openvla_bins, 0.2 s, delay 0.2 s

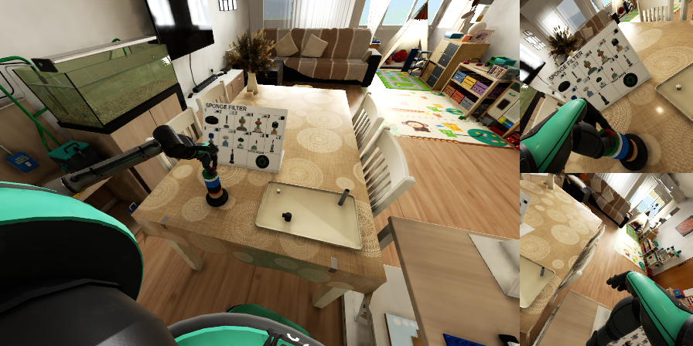R 490 -27 208, 2 71 71, 39 -66 64, 96, tips 15 -12 123, 21 106 124, 4 106 125, -13 107 122, -28 104 102. L -170 -16 632, 6 69 72, -24 71 -66, 1, tips 16 -35 124, 16 -57 126, 6 -45 63, -10 -43 56, -22 -42 51. Base. Head 23 42. Camera 614, -2 -71 -71

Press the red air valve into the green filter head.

128 128 128 128 128 128 255 128 128 128 128 128 128 128 128 128 128 128 128 128 128 128 128 127 127 128 128 128 0 128 128 128 128 128 128 128 128 128 128 128 128 128 128 128 128 128 128 128 128
